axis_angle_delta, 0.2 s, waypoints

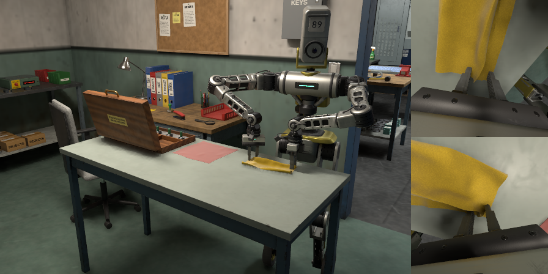R 320 -198 14, 1 0 -100, 44 -90 0, 25. L 326 12 14, 1 0 -100, -100 -4 -1, 35. Base. Camera 1953 413 680, -84 -45 -30, -47 88 -1

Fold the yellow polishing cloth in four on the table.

right position: 0.0 0.0 -0.1; rotation: 0.29 0.96 0.02 0.3; gripper: 2.5
left position: 0.0 0.0 -0.2; rotation: 0.01 1.00 0.00 0.3; gripper: 3.5
base: 0.0 0.0 0.0
